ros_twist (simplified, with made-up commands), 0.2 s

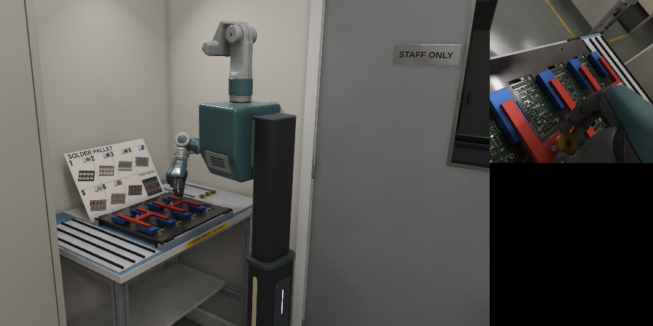R 496 -100 95, 0 0 -100, -57 82 0, 20, tips 15 28 124, 24 63 125, 6 63 125, -10 43 56, -22 42 51. Base. Camera -848 903 669, 67 -69 -26, -71 -70 2

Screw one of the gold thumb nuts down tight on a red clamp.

twist: {linear: {x: 0.000, y: 0.000, z: -0.037}, angular: {x: 0.00, y: 0.02, z: -0.01}}
gripper: {position: 0.005}
thumb: {thumb_x: 0.000, thumb_y: 0.000, thumb_z: 0.000}
index: {index_x: 0.000, index_y: 0.000, index_z: 0.000}
middle: {middle_x: 0.000, middle_y: 0.000, middle_z: 0.000}
ring: {ring_x: 0.000, ring_y: 0.000, ring_z: 0.000}
little: {little_x: 0.000, little_y: 0.000, little_z: 0.000}
cmd_vel: {linear: {x: 0.000, y: 0.000}, angular: {z: 0.00}}
